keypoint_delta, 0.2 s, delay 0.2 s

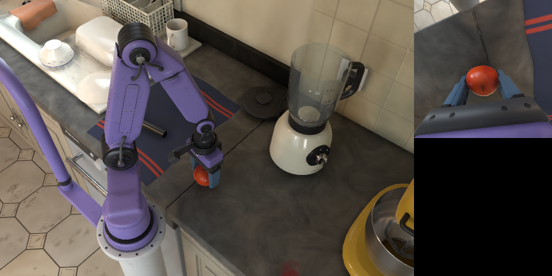R -23 929 660, 0 100 0, -63 0 78, 64. Camera 971, -2 76 65, 100 2 0

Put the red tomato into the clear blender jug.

R514413505495500506505500494
